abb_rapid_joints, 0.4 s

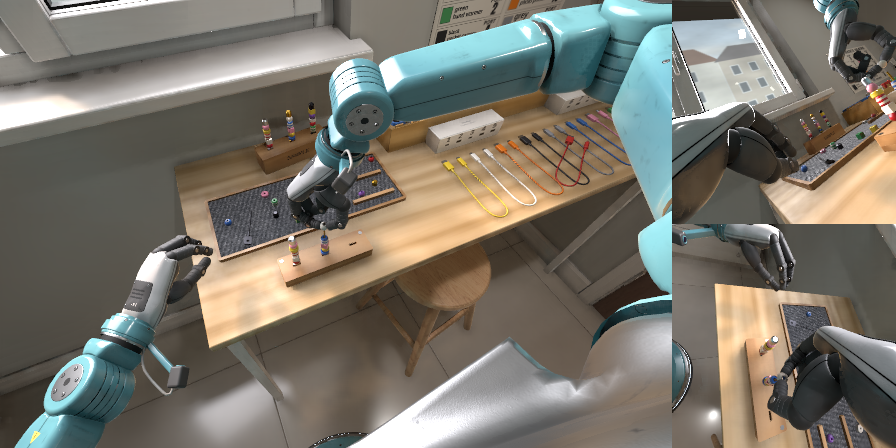R joints 105 51 -106 116 82 -60 31, 442 -173 99, -33 -14 -93, 72 60 -35, 1, tips 18 35 106, 19 57 107, 6 45 64. L joints 22 29 -43 102 -41 1 81, 519 21 55, 50 -64 -59, -54 30 -79, 2, tips 15 -38 124, 21 -55 125, 4 -56 125. Torso joints 228. Base. Camera 166 -36 523, 52 -29 -80, -49 -87 0
T_ROB_R: MoveAbsJ [104.8,50.6,-106.2,116.3,82.4,-59.6,30.7], vmax, fine, tool0;
T_ROB_R: g_MoveTo 1.1;
T_ROB_R: Set_thumb [18.0,34.6,105.8];
T_ROB_R: Set_index [18.9,56.5,107.4];
T_ROB_R: Set_middle [6.4,44.8,64.1];
T_ROB_L: MoveAbsJ [22.4,28.6,-42.9,101.6,-41.1,0.9,80.8], vmax, fine, tool0;
T_ROB_L: g_MoveTo 2.4;
T_ROB_L: Set_thumb [14.8,-38.1,124.2];
T_ROB_L: Set_index [21.0,-55.3,125.3];
T_ROB_L: Set_middle [4.2,-55.6,125.4];
Set_torso [228.3];
Set_base [0.0,0.0,0.0];

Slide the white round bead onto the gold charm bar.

T_ROB_R: MoveAbsJ [104.1,50.5,-106.5,116.1,81.5,-59.0,30.8], vmax, fine, tool0;
T_ROB_R: g_MoveTo 0.0;
T_ROB_R: Set_thumb [17.6,37.3,104.6];
T_ROB_R: Set_index [19.5,53.0,105.5];
T_ROB_R: Set_middle [6.4,44.9,64.0];
T_ROB_L: g_MoveTo 2.3;
T_ROB_L: Set_thumb [14.6,-38.5,124.3];
T_ROB_L: Set_index [21.0,-55.5,125.4];
T_ROB_L: Set_middle [4.3,-55.9,124.9];
Set_base [0.1,-0.2,0.0];
